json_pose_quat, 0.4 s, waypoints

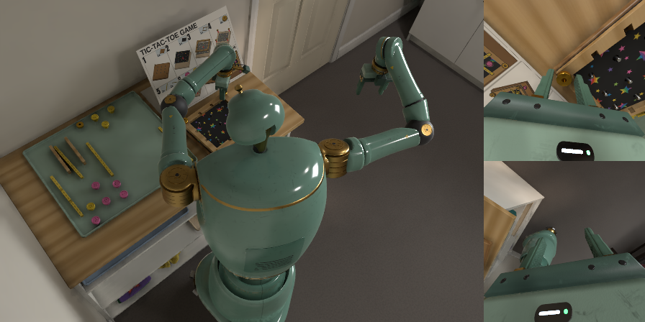R 405 -510 203, 0 0 -100, -17 -99 0, 75. L 619 -4 58, 0 0 -100, -92 39 0, 40. Base. Camera -499 257 1386, 50 -17 -85, -23 -97 5
{"right": {"position": [0.405, -0.510, 0.203], "rotation": [0.000, -0.996, 0.085, -0.002], "gripper": 0.075}, "left": {"position": [0.619, -0.004, 0.058], "rotation": [0.000, -0.553, 0.833, -0.001], "gripper": 0.040}, "base": [0.000, 0.000, 0.000]}

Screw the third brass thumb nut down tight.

{"right": {"position": [0.405, -0.509, 0.204]}, "left": {"position": [0.619, -0.005, 0.059], "rotation": [0.001, -0.744, 0.669, 0.000]}}
